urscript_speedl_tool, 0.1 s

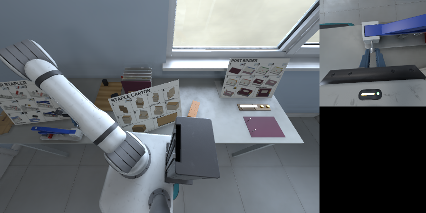R -546 738 322, -1 87 -50, -100 0 1, 14. Base. Head -85 58. Camera 793, 0 85 53, 100 0 0

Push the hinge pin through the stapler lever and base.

speedl(in_tool([0.013, -0.002, -0.004, 0.00, 0.00, 0.00]), a=5)
rq_move(255)
set_base([0.000, 0.000, 0.00])
set_head([0.00, 0.00])
